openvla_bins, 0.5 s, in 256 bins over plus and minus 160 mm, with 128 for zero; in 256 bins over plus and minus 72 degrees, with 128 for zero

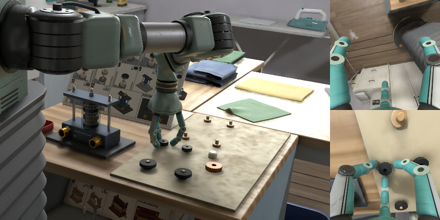R -6 86 1418, -6 94 33, 43 32 -84, 40, tips 0 -28 147, 25 14 146, -24 14 147. L -627 -201 1233, -7 94 32, 99 11 -12, 142, tips 0 82 147, 71 -41 147, -71 -41 147. Base. Camera 1429, 7 -94 -33

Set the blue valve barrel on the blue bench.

118 70 107 127 140 132 93 128 123 128 132 131 128 124 131 128 128 128 128 128 128 128 255 128 128 128 128 128 128 128 128 128 128 128 128
